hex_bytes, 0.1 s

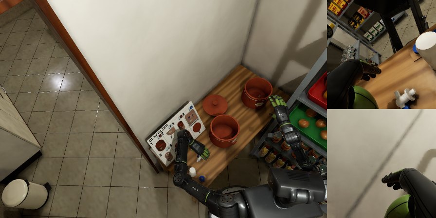R 493 1256 651, -15 57 81, -10 -82 56, 96, tips 15 -12 123, 21 106 124, 4 106 125, -13 107 122, -28 104 102. L 54 1555 462, 15 99 2, -77 10 64, 96, tips 15 12 123, 21 -106 124, 4 -106 125, -13 -107 122, -28 -104 102. Base. Camera 1645, -11 88 47, 99 13 0

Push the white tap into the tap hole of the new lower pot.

80080080080080080000080080080080080080080080080080080080080080080080080080080080080001B8008008007F38008008009007DA8008CD80D800840819800800800
